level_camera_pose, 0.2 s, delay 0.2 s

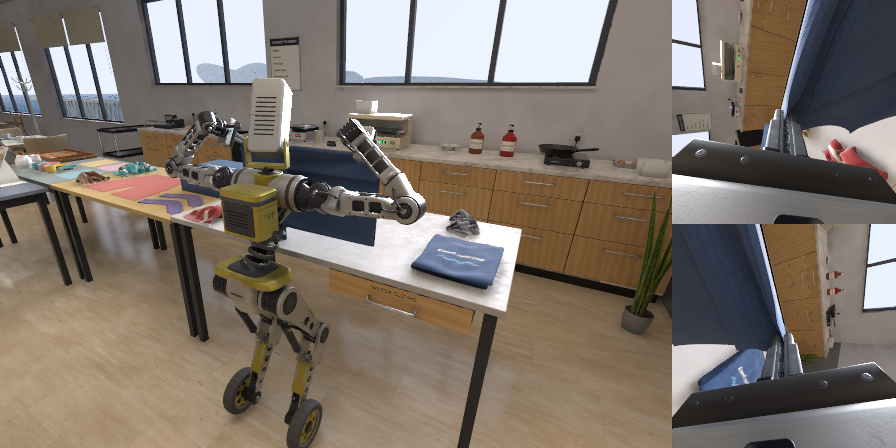R 140 223 1225, 43 47 77, 23 -88 41, 3. L -409 223 1536, 43 48 77, -24 88 -41, 4. Base. Camera 1448, 0 37 93, 100 -1 0
R535556556543547577523412541003 L398556634543548577476588459004 B500500500

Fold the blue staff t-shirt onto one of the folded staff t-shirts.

R535556556544547577523412541001 L397555633543547577477588459001 B506500500
